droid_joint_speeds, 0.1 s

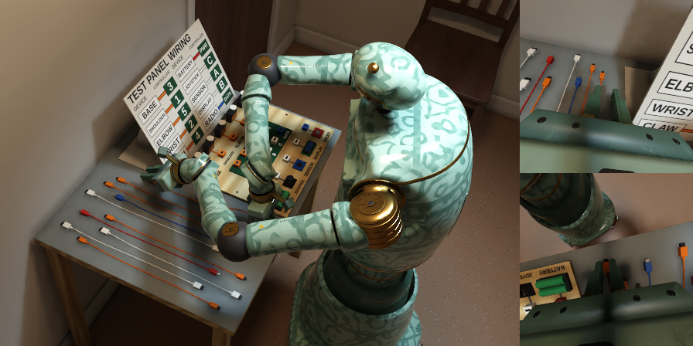R joints 97 1 -110 102 115 -77 136, 322 68 51, -25 8 -97, 27 96 1, 12. L joints 79 12 -92 76 30 -59 -90, 685 -15 74, 79 -23 -57, -30 -95 -2, 19. Torso joints 230. Base. Camera 304 1072 1433, 4 -65 -76, -98 -17 9

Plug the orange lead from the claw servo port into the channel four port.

[0.13, -0.10, -0.08, 0.15, -0.22, 0.01, 0.33, 1.00, -0.15, -0.29, -0.05, -0.39, -0.22, 0.14, 0.07, 0.83, 0.000, 0.000, 0.000, 0.00]
